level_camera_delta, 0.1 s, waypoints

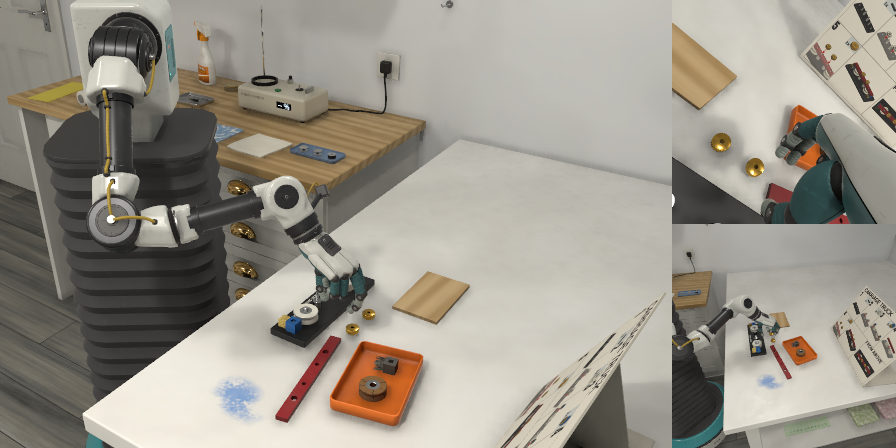R 10 748 1101, 0 100 0, 87 0 -49, 45, tips 15 17 124, 23 77 125, 6 77 126, -10 40 66, -21 39 59. Base. Camera 825, 0 47 88, 100 -1 0

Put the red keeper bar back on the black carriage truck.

R483507457500501500493t500505499i500497500m500496499r500500499l499500500 B500500500
